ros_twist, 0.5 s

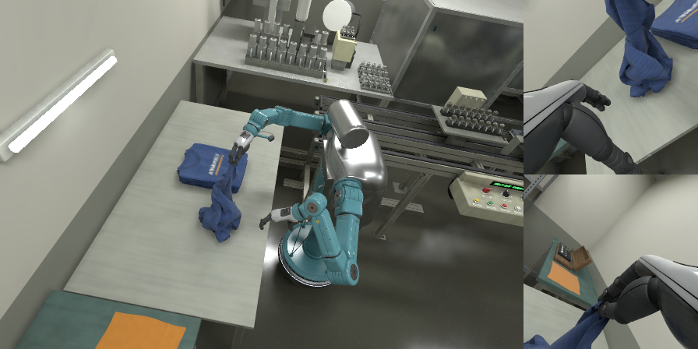R 583 188 379, 27 50 -82, 36 74 57, 0, tips 13 36 125, 22 49 125, 5 51 124. L 377 376 243, 0 0 -100, -100 0 0, 96, tips 15 12 123, 21 -106 124, 4 -106 125. Base. Camera 516 1019 1219, -4 -68 -73, -99 -7 13

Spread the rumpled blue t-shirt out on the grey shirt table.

right_twist: {linear: {x: 0.028, y: 0.020, z: 0.071}, angular: {x: 0.15, y: -0.05, z: -0.10}}
right_gripper: {position: 0.000}
right_thumb: {thumb_x: 0.000, thumb_y: 0.000, thumb_z: 0.000}
right_index: {index_x: 0.000, index_y: 0.000, index_z: 0.000}
right_middle: {middle_x: 0.000, middle_y: 0.000, middle_z: 0.000}
left_twist: {linear: {x: 0.000, y: 0.000, z: 0.000}, angular: {x: 0.00, y: 0.00, z: 0.00}}
left_gripper: {position: 0.096}
left_thumb: {thumb_x: 0.000, thumb_y: 0.000, thumb_z: 0.000}
left_index: {index_x: 0.000, index_y: 0.000, index_z: 0.000}
left_middle: {middle_x: 0.000, middle_y: 0.000, middle_z: 0.000}
cmd_vel: {linear: {x: 0.000, y: 0.000}, angular: {z: 0.000}}
